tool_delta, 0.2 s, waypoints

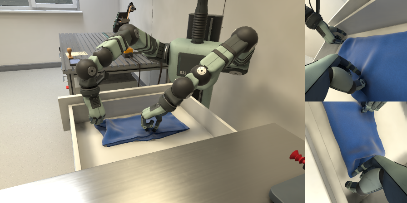R -201 430 675, -33 87 37, 58 50 -64, 8, tips 13 25 104, 13 54 106, 5 37 63, -8 34 55. L 9 437 634, -1 100 1, 100 1 -5, 5, tips 13 -26 104, 13 -52 105, 5 -36 61, -8 -34 54. Camera 1221, 2 45 89, 100 -4 0

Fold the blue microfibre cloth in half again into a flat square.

R500501501500499500501t500500500i499500500m500499499r500500500 L500500501500500500506t499505500i499495500m500500501r500500499
